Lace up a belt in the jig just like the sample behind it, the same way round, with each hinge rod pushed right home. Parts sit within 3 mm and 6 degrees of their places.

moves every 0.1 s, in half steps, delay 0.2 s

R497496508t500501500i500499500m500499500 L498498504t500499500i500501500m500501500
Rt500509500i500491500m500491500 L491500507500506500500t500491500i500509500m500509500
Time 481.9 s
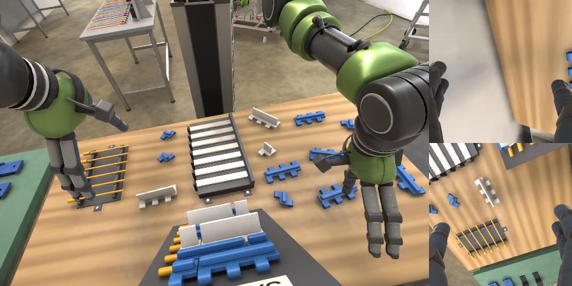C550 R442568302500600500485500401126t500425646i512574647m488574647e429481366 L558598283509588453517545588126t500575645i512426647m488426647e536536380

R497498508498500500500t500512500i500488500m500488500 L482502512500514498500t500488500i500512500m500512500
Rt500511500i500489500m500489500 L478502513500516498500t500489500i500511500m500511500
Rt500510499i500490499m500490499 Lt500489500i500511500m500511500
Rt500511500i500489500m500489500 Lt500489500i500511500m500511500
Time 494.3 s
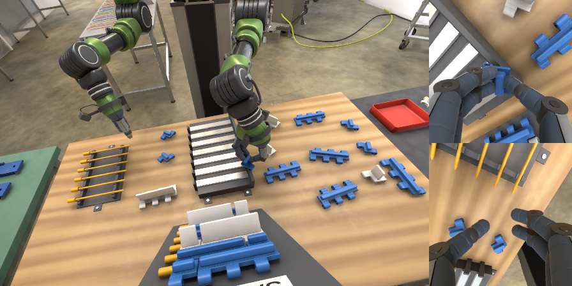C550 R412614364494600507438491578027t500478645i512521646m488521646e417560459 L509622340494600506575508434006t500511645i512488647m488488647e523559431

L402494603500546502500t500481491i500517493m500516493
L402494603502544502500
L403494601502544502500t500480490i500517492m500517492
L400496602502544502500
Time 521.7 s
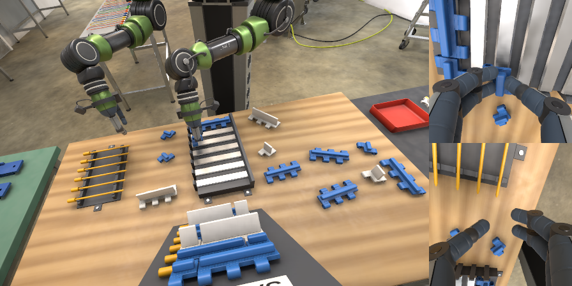C550 R407614369496600508455491589027t500478645i512521646m488521646e431560462 L472625363499600508518508402007t500512644i512489646m488488646e539560426

hold
L502502502500502504500
L502506502501502508500
L502512502
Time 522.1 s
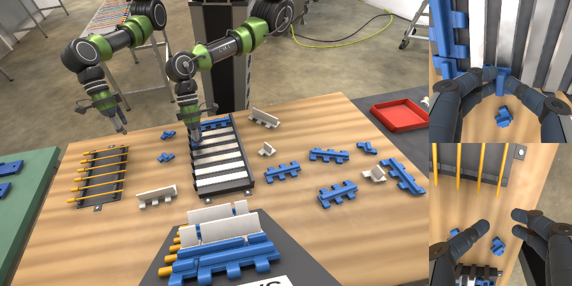C550 R407614369496600508455491589027t500478645i512521646m488521646e431560462 L471626363499600509517509402007t500512644i512489646m488488646e538560426

L502518502
L502516500
L502514500
hold
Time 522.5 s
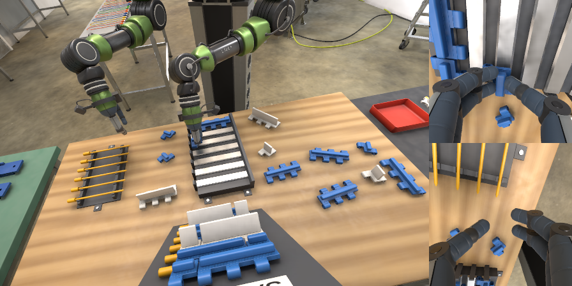C550 R407614369496600508455491589027t500478645i512521646m488521646e431560462 L471628363496599509516510402007t500512644i512489646m488488646e539560427

hold
hold
hold
L500500502t500492497i500507497m500509496
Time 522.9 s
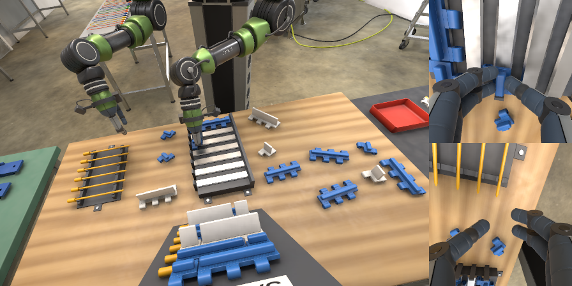C550 R407614369496600508455491589027t500478645i512521646m488521646e431560462 L471630363495599509516510402007t500512644i512489646m488488646e539560426

Lt500499500i500501500m500501500
Lt500502500i500499500m500498500
L500498502t500503500i500497500m500497500
L502494502t500503500i500496500m500496500
L504488500t500506500i500493500m500493500
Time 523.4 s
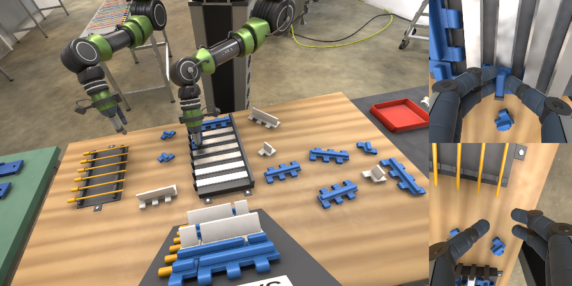C550 R407614369496600508455491589027t500478645i512521646m488521646e431560462 L471630363496599509516510402011t500515644i512487646m488487647e539560426

L512472497
L527460490t500504501m500495500
L560464477t500502501i500498500
L596476465500498498500t500502501
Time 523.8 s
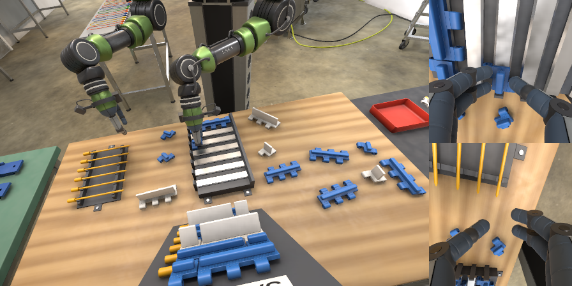C550 R407614369496600508455491589027t500478645i512521646m488521646e431560462 L472626362495599509516510402023t500520645i512481646m488480647e540560427

L623494453i500499500
L634502448500496498500
L638508445500496498500
L638510445
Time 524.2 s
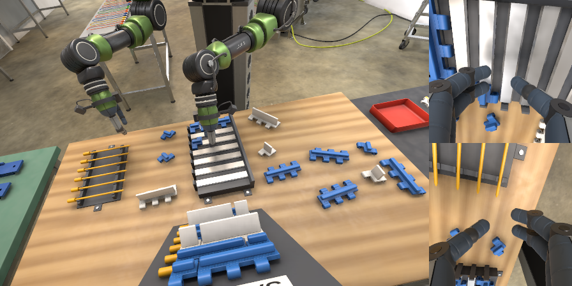C550 R407614369496600508455491589027t500478645i512521646m488521646e431560462 L486624357496599509516510402025t500522646i512480646m488479647e543559432

L638510445498496496500
L640510445498496496500
L640510445498496496500
L640510445498496496500
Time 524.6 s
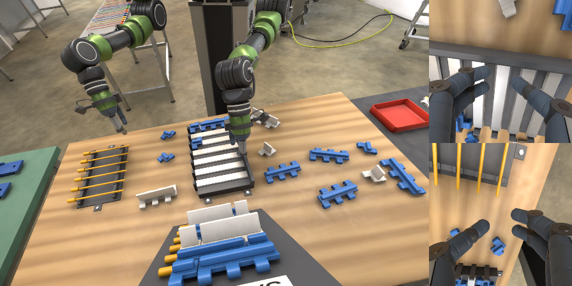C550 R407614369496600508455491589027t500478645i512521646m488521646e431560462 L508625348496599510519510402026t500522646i512479646m488479647e542558438

L638514445498496496500
L630518448
L605530460
L574538470498498498500
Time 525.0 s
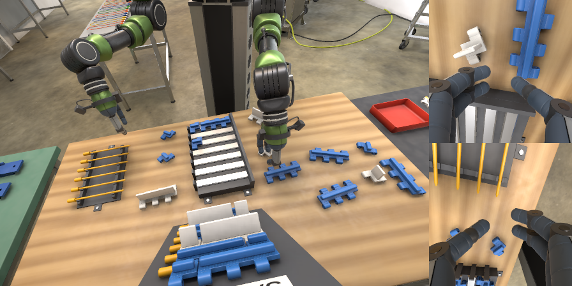C550 R407614369496600508455491589027t500478645i512521646m488521646e431560462 L533628338497600509521510403026t500522646i512479646m488479647e535559435

L543532485
hold
hold
hold
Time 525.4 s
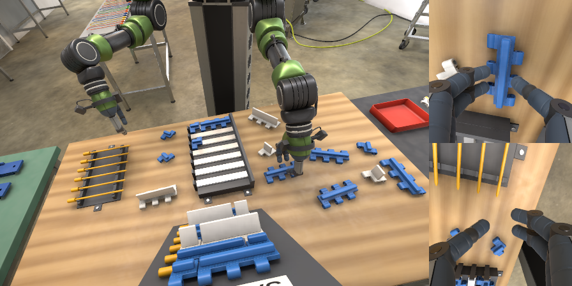C550 R407614369496600508455491589027t500478645i512521646m488521646e431560462 L542633334497600509522509403026t500522646i512479646m488479647e534560431

hold
L498512502500498498500t500496500i500503500m500505500
L498522502t500495500i500504500
L498528502t500495500i500504500m500505500
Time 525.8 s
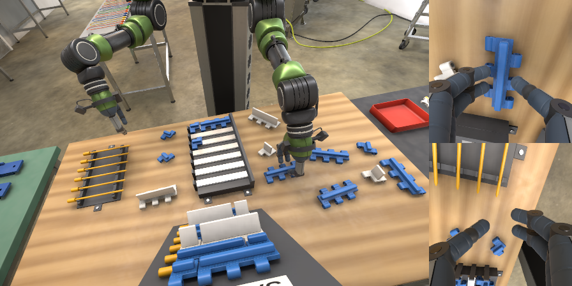C550 R407614369496600508455491589027t500478645i512521646m488521646e431560462 L542633334498600508522509403025t500521646i512480646m488480647e534560431

L498524502t500495500i500504500m500506500
Lt500495500i500504500m500505500
Lt500495500i500504500m500506500
Lt500495500i500504500m500502500
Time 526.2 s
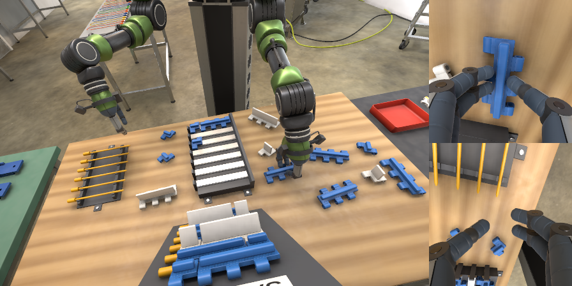C550 R407614369496600508455491589027t500478645i512521646m488521646e431560462 L542637334498600508523509403013t500515646i512484646m488486647e534560430

L500500502t500499500i500504501m500500499
L498482504i500502500m500500499
L494458506t500491496i500505497m500508497
L479432516500502500500t500483492i500511495m500514495
